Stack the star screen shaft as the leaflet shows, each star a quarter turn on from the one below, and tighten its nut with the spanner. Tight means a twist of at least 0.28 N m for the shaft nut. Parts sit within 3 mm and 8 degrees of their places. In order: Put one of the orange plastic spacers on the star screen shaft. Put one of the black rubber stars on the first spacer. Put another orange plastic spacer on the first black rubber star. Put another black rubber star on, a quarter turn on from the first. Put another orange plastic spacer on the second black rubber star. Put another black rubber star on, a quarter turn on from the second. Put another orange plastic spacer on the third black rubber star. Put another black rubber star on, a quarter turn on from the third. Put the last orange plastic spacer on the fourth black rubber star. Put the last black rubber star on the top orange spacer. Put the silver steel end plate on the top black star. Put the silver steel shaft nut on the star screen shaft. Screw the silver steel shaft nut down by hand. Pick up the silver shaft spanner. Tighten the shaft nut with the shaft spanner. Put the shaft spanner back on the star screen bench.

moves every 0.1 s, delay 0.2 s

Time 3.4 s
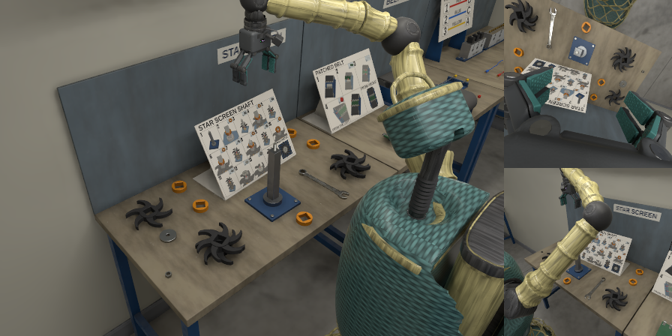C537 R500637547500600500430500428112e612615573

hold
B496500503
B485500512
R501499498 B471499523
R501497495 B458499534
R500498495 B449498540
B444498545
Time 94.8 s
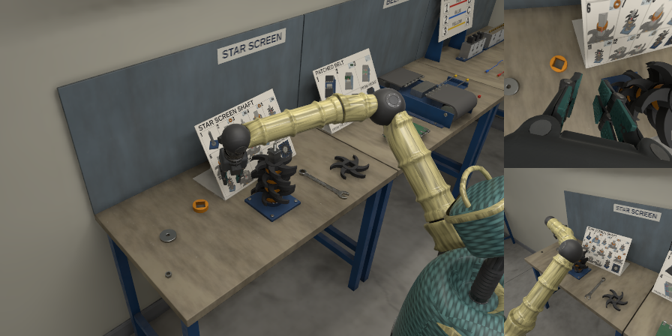C537 R479720533490589545597499523042e599659541

R464533509516511502500
R464535509515510501500
R470532508513508500500
R478528507511506500500
R488522505508504501500
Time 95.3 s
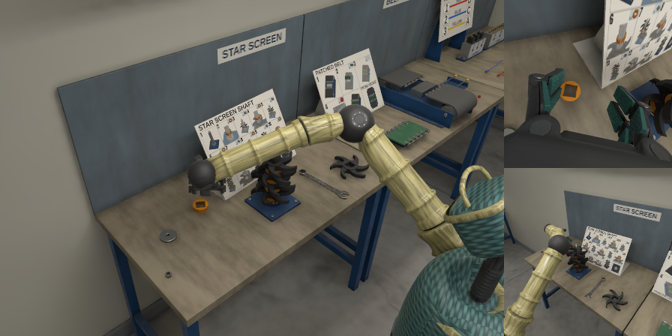C537 R458737538499573569600500502084e573666526

R496516502504502501500
R501508501
hold
hold
hold
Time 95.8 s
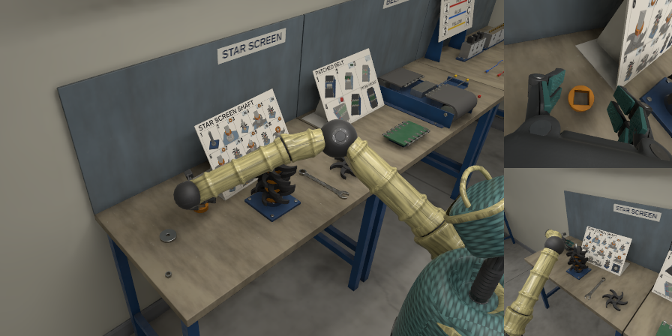C537 R452747540504564576600501495084e562673519

R499504505
R497509510
R497517511
R498521508
R499519504
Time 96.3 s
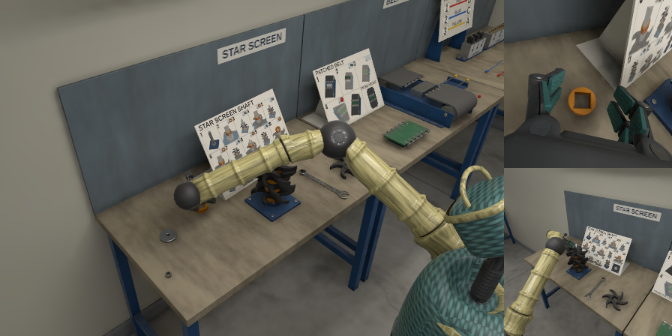C537 R452750543504564576600500495084e562675520

R500514502
R500506500
hold
R500500500500500500460
R500500500500500500460
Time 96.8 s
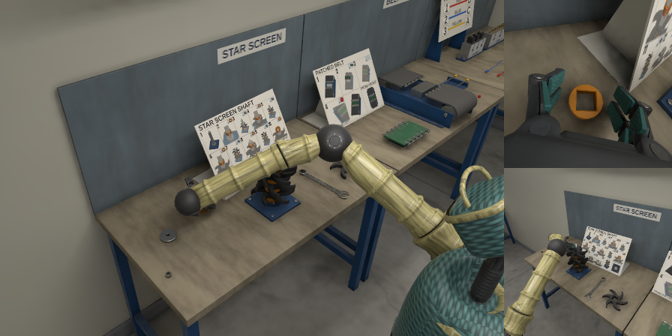C537 R451757545504564576600500495084e560679522

R500500500500500500460
R500499500500500500460
R501500500500500500490
R501500499500500500490
R500500499500500500490
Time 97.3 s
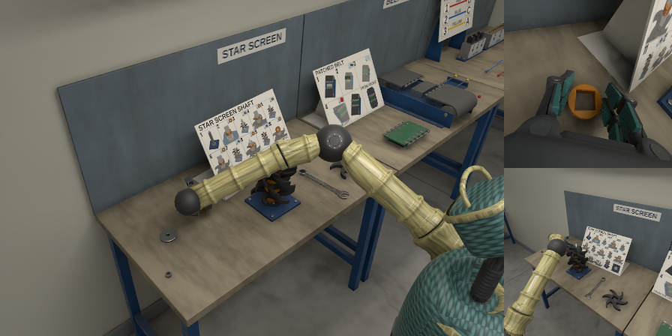C537 R451757545504564576600500495056e560679522

hold
hold
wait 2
R499489501
R500476501501498499500
R509463501501496499500
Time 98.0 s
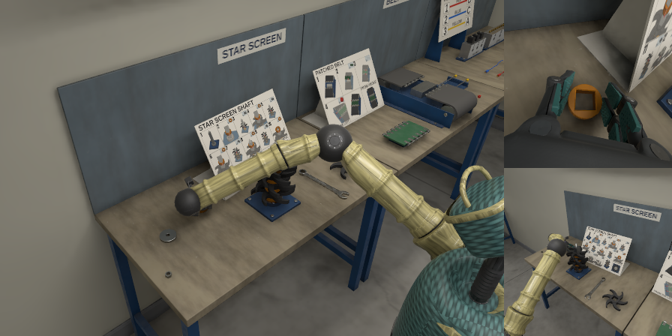C537 R451757545504564576600500495056e560679522

R519455501501495500500
R525452503501494500500
R527452503501493499500
R529453502502493498500
R531454502502492498500
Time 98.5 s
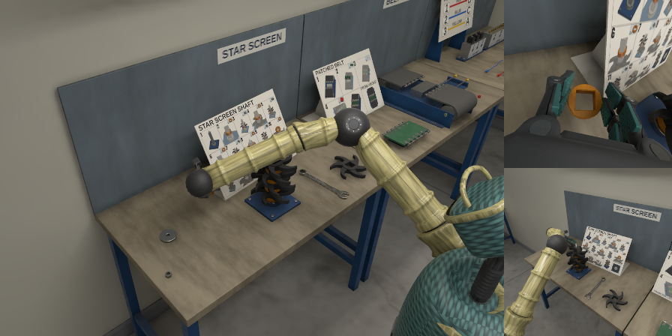C537 R459735546497563578600500504056e572666524

R533456503502492499500
R535458503502492499500
R537461503502491498500
R538463502502491498500
R540464503502491499500
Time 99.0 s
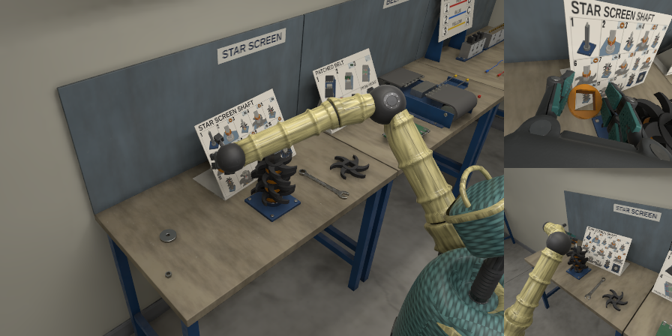C537 R477711547485560579598497521056e597650530

R542465504502491499500
R543467504502491499500
R543470503503491499500
R544476502503491499500
R544485501502491499500
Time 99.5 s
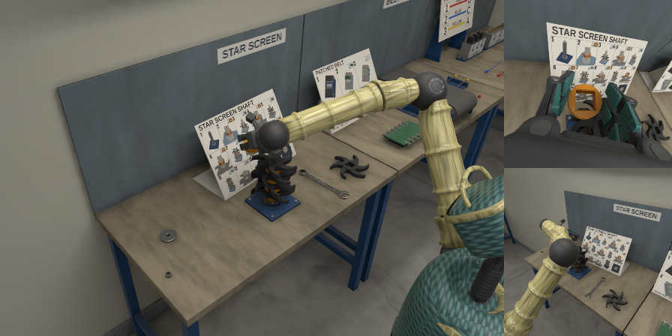C537 R500692549471556578592494538056e627643537

R533504501502493500500
R518521500501496500500
R505525499
R501518499
R500509499500500500500
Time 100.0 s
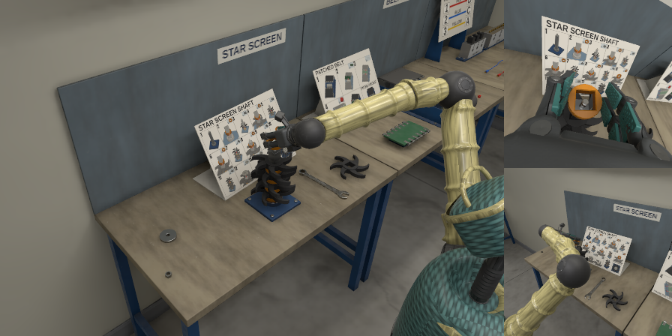C537 R517693550462553575586492550056e652646545

hold
hold
R500500499
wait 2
R500504500
R500508500500501500500
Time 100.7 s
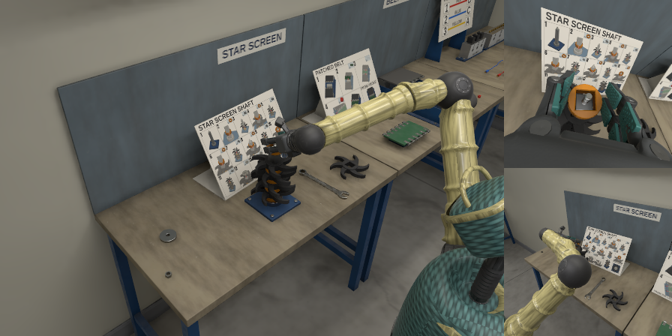C537 R517696550462553575586492550056e651647546

R499507503
R499504504
R499505503495500500500
R500505502491500500500
R500505502490500501500
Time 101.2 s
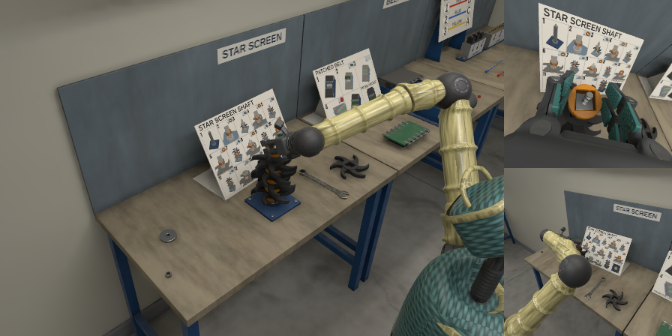C537 R517699551462554576587492549056e650648547

R500507502491500501500
R499513501494500500500
R498518501e497509508
R498515501
R499509501500500501518
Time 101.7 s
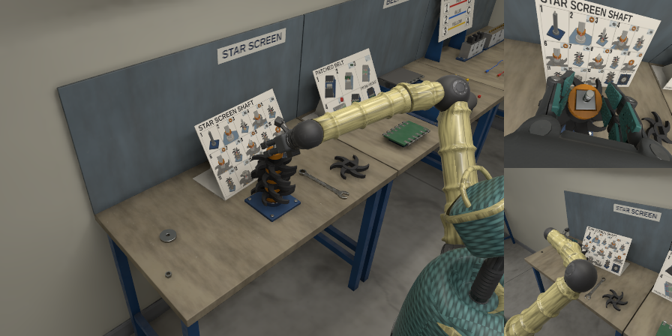C537 R517704552462565566587500549056e652652551

hold
hold
hold
hold
hold
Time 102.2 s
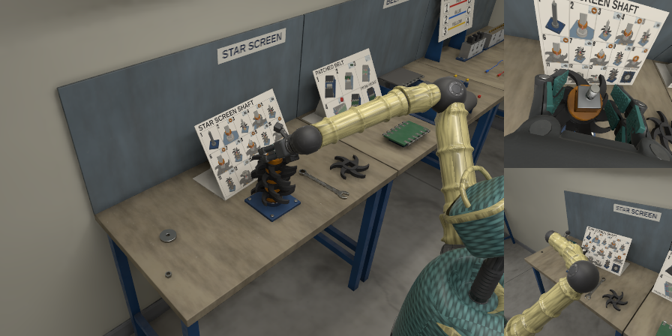C537 R517708552462565566587500550075e651654553

hold
R504493492
R509486485499501499500
R519478478495502497500e511494495
R528476477492503495460e515506505
R539485487490504495460e519523520
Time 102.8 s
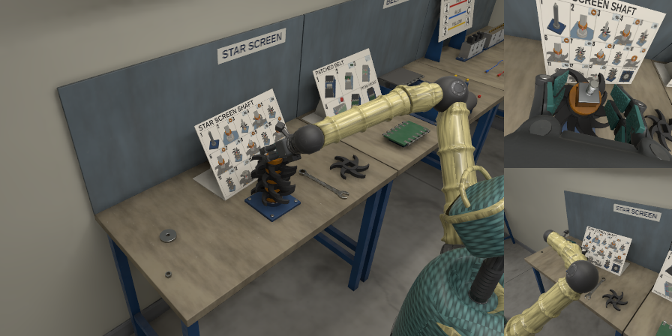C537 R519705549462565566587500549074e652653552

R545498500490505495460e525532526
R547509512489506494479e531532522
R546514517488506494500e534531518
R544518521488506494500
R542522524488506494500
